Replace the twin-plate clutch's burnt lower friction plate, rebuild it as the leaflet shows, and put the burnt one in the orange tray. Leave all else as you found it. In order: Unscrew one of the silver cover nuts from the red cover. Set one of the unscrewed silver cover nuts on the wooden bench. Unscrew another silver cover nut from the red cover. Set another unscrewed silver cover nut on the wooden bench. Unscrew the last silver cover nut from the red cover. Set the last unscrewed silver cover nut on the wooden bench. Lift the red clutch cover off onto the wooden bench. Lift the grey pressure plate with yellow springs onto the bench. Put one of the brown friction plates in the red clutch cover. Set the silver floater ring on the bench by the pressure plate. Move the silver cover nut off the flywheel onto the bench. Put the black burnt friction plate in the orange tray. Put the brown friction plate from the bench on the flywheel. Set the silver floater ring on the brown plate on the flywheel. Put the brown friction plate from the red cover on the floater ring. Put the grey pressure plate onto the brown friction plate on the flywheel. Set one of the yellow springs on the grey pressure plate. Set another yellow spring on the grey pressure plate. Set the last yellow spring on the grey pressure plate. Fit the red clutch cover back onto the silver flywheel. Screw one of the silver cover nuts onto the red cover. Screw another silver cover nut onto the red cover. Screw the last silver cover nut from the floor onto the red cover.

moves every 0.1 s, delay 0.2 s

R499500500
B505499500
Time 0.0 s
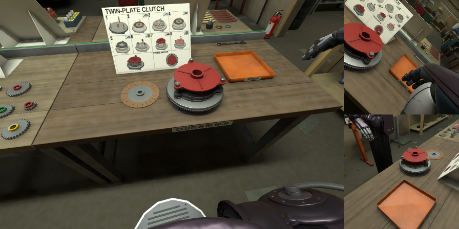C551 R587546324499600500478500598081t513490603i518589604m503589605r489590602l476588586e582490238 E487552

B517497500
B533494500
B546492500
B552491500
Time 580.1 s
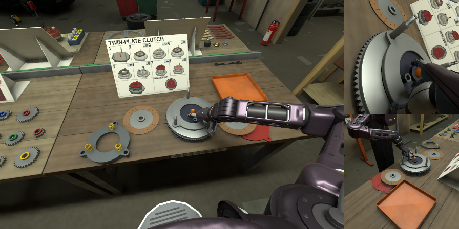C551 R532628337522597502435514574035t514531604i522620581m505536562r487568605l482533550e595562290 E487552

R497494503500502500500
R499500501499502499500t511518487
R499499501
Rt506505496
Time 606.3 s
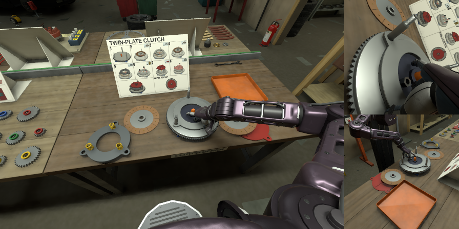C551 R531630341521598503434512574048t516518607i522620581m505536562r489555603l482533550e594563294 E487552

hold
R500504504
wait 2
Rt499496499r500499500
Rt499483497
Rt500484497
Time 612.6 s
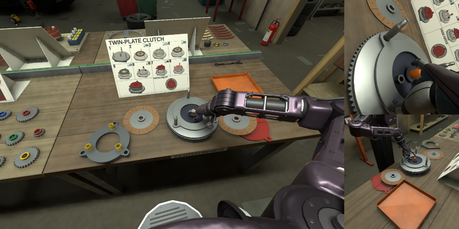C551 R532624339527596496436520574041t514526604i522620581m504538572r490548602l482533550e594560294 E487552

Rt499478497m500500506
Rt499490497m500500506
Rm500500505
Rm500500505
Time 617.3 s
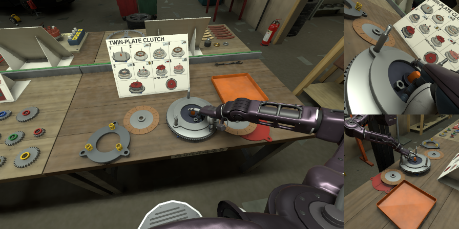C551 R531628341488599498435493576081t512489603i522620581m504550607r489551603l482533550e600561285 E487552

Rt500519501m500499498r501498498
Rt500531502m500502500r501501500
Rt500538501r501502500
Rt500528499m500496501r501495500
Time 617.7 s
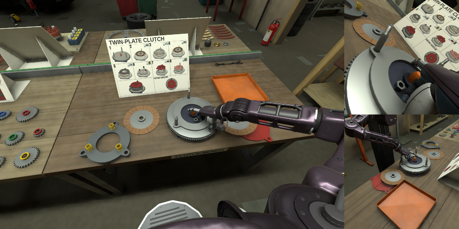C551 R530628340488599498435493575078t512493604i522620581m503548605r489549602l482533550e600561285 E487552

Rt499529497m500491500r501489499
Rt499535492m500490500r501489499
Rt498538490m501488499r501489498
Rt497538490m501488498
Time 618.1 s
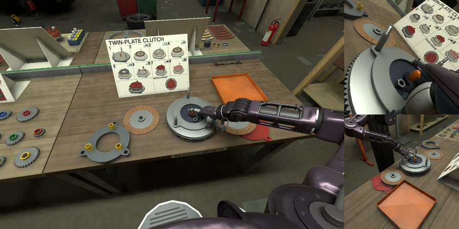C551 R531628340488599498435493576061t512514607i522620581m503553607r489555605l482533550e600561285 E487552

Rt495538490r501488497
Rt494538490m501487496r501487496
hold
hold
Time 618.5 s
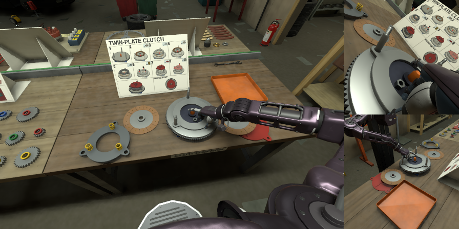C551 R531628340488599499435493576060t511515607i522620581m503554609r489556606l482533550e600561285 E487552

R499503501
R498502501
R498500501
R498499501
R498498501
R498496501t502537491
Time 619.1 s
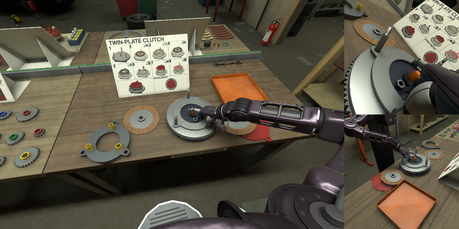C551 R531627340488599498435494576060t510515607i522620581m503554609r488556606l482533550e600561285 E487552

R498496501499500499500
R498495502498500499500t501536491m501486496
R498494501498500499500
R498494501499500498500t498536491m501487497
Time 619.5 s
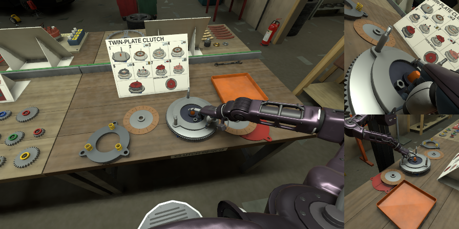C551 R531627340488599497435495576060t512516608i522620581m503555610r488556606l482533550e599560285 E487552

R498494501499500498500t497536491
R497494501
R497495501499501499500
R498496501
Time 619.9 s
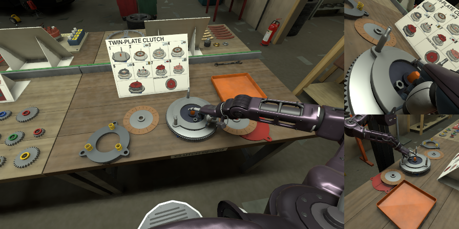C551 R531626340490599495435497576059t512516608i522620581m503555611r488556606l482533550e599560285 E487552

Rt504516494
Rm500492498
hold
hold
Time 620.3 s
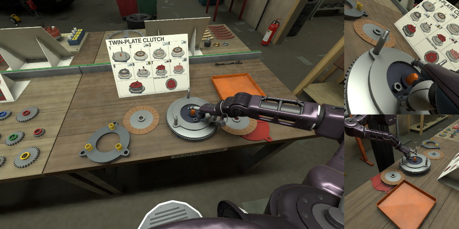C551 R531625340491599494435499576027t510545602i522620581m504549610r490543602l482533550e599560286 E487552

Rm501491497
R500498498500501500500t500503499m501491497
R500493495501502500500m500490497
R499491491504506501500
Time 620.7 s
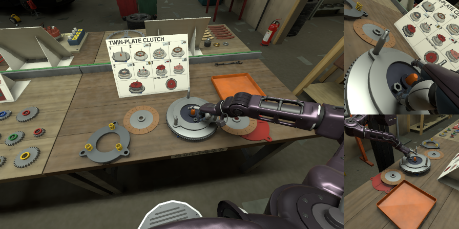C551 R531625340491599494435498576023t513548600i522620581m504548610r490543602l482533550e599560285 E487552

R497494487507510501500m500494498
R497498484508513502500
R496498484509514502500
R496499486509514502500
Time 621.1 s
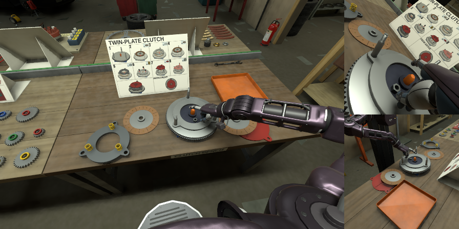C551 R530622337490599500442494581019t514549600i522620581m503541608r490543602l482533550e601559282 E487552

R496501488509514502500
R497504491509514501500
R498506495509514500500
R498505498507511500500
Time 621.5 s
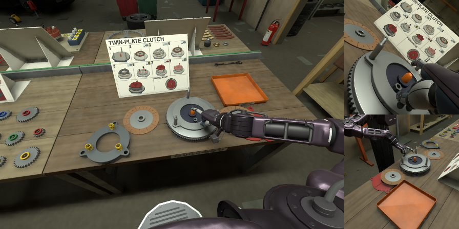C551 R529622332489598515459482589019t514549601i522620581m503540608r490543602l482533550e602561279 E487552

R499503499
Re499499502
R500500500500500500500
R499500500
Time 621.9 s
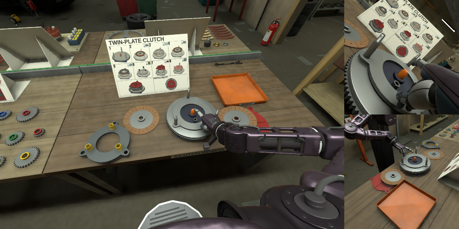C551 R529624331491596525473473592019t514549601i522620581m503540608r490543602l482533550e601566280 E487552

hold
Rt499492502i499495506m500508501r501494495
Rt499488503i498495507m500509501r502486491
Rt499488503i497495507m500509500r502485489
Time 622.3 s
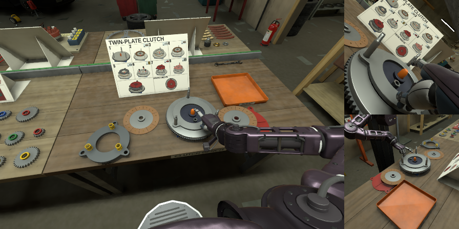C551 R529624331491596525473473592020t514548601i522619582m503541608r490541600l482533550e601565281 E487552

Ri498494507m500510500r502488489
Ri499490509m500513501r501493492
Ri499488509m500515502r500496493
Ri499487509m500516501r500498494
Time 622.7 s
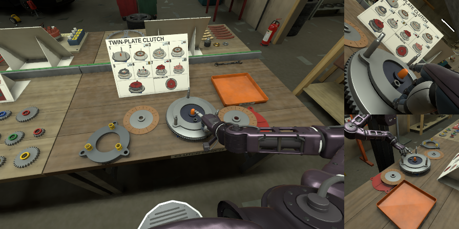C551 R529624331491596525473473592034t513537604i519610592m503555609r493525587l482533550e601565281 E487552

Ri499490506m500516500r500499494
Rm500515499r500499494
Rm500515498r500500494
Rm500515497r500500494
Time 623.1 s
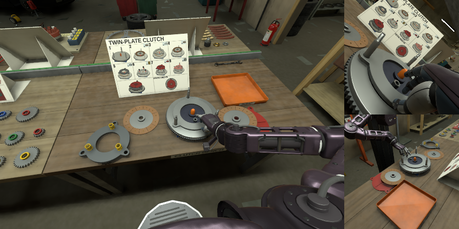C551 R529624331491596525473473592038t513536604i518597601m503575610r493522579l482533550e601565281 E487552

Rm500514496r500500494
Rm500512496r500501494
Rr500501494
R499502500r500501495
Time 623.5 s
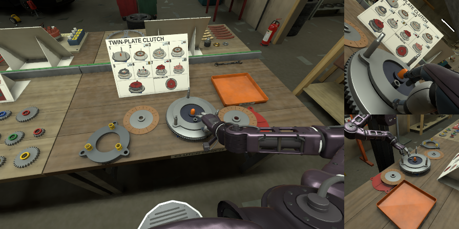C551 R529624331491596525473473592046t513536604i518596601m503593606r493523571l482533550e601565281 E487552

R499505500r500502495
R499506500r500502495
R499504499r500502495
Rr500502496
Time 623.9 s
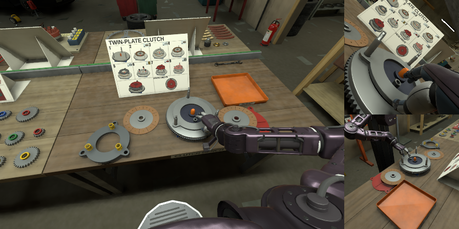C551 R529625331491596525473473592048t513536604i518596601m503596604r493524564l482533550e601565281 E487552

hold
hold
R497503501
R496506502
R497508502
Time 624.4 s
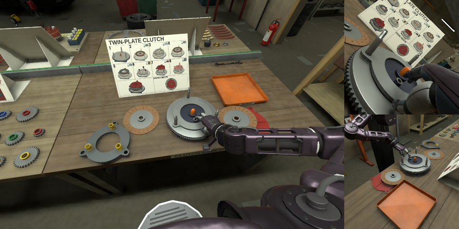C551 R529626331491596525473473592048t513536604i518596601m503596604r493527560l482533550e600566281 E487552

R498507501
R499505499
R499502499
hold
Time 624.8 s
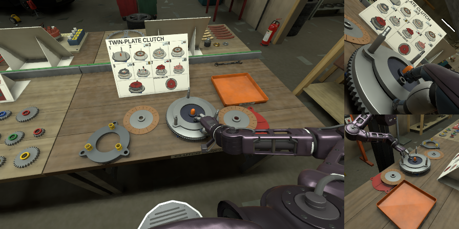C551 R528629332491596525473473592048t513536604i518596601m503596604r493527560l482533550e599568282 E487552

Rt501501499
Rt501502498
R499500501t501502497
R498500502t500499500
R497499504
R497499506t500502501
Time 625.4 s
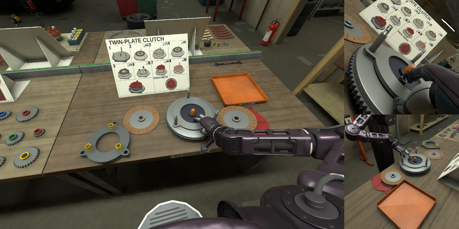C551 R528629332491596525473473592046t514538602i518596601m503596604r493527560l482533550e599568282 E487552

R497499507t501506499
R496499508t501511497
R496499510t502516493
R497499511t502518492
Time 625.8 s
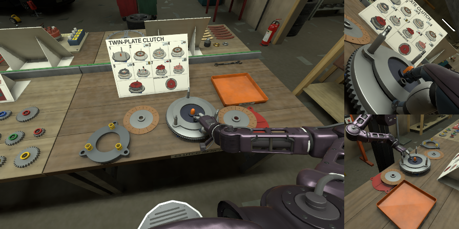C551 R527629334491596525473473592051t513533604i518596601m503596604r493527560l482533550e598569284 E487552

R497500511t502520492
Rt502524491
Rt502529488
R498501508t503532487
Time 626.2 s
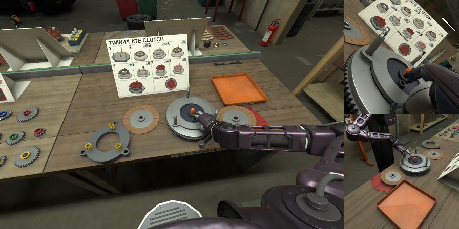C551 R527628336491596525473474593055t513529605i518596601m503596604r493527560l482533550e598569286 E487552

Rt503534485
Rt503535485i501506497m500507498
hold
Rt502533485
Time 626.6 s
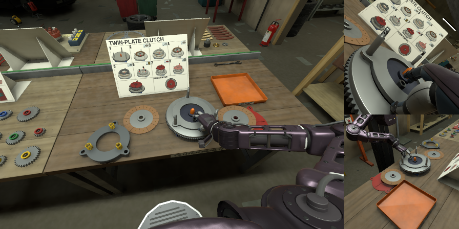C551 R527628336491597524473474593055t513530606i518598601m503598604r493527560l482533550e598569286 E487552

Rt500529488m500502499
Rt498525490
Rt497521492
Rt497517493
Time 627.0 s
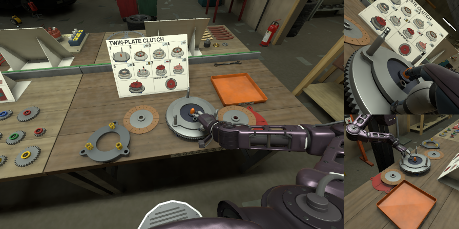C551 R526628336491597524472474593061t512530606i519602598m503604602r493527560l482533550e598569286 E487552

Rt498515494
Rt499514495
Rt502518494
Rt505523492
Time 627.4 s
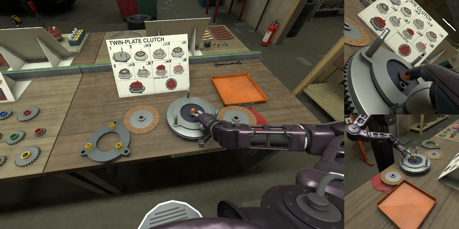C551 R526628336491597524473474593065t511525606i519602598m503604602r493527560l482533550e598569286 E487552

Rt507528489
Rt509533485
Rt510534483
R496501508t509535482
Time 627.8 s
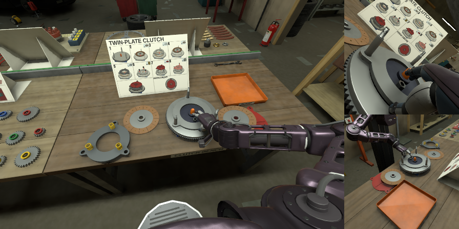C551 R527628336491597524473474593063t515527606i519602598m503604602r493527560l482533550e598569286 E487552

R495500510t508534481
R494499511
R494497511
R494496511t505533482
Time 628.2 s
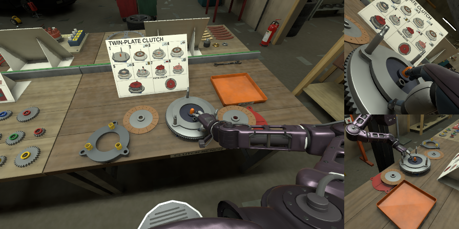C551 R527628337491597524472474593061t519530605i519602598m503604602r493527560l482533550e597569286 E487552

R494495511t503532484
R494495510t502532486
R495494510t500531487
hold
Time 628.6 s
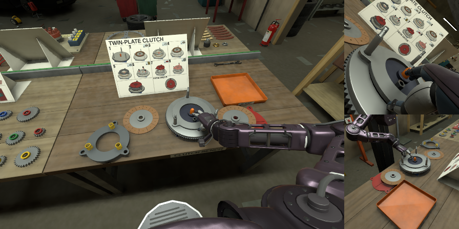C551 R526628337491597524472475593063t518527605i519602598m503604602r493527560l482533550e597569286 E487552

R496495509
R497495508501501500500t502534487
R497495508t501534487
R497495508501500500500t501533488
